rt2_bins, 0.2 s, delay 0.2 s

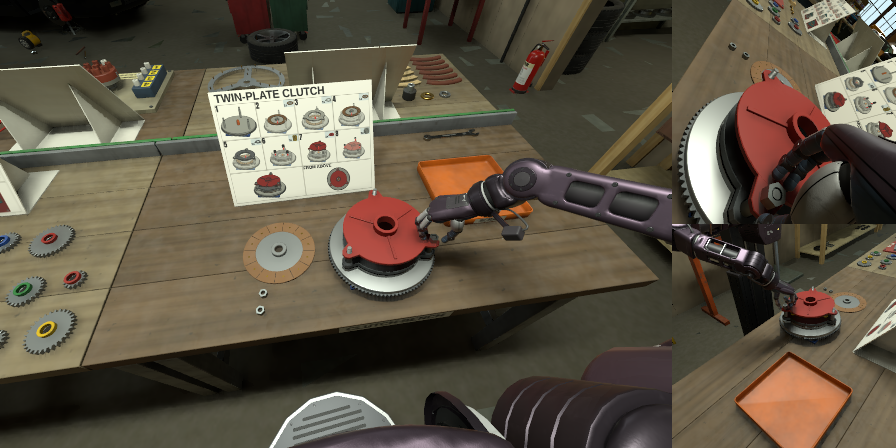R 402 -301 977, -1 -1 -100, 52 85 -1, 29, tips 13 19 104, 20 60 106, 5 60 105, -8 34 55, -18 33 50. Base. Head -13 52. Camera 123 -21 1448, 60 -14 -79, -23 -97 0

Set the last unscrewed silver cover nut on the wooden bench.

0 127 128 128 127 128 71 164 128 128 128 128 128 128 128 128 128 128 128 128 128 128 128 128 128 128 128 128
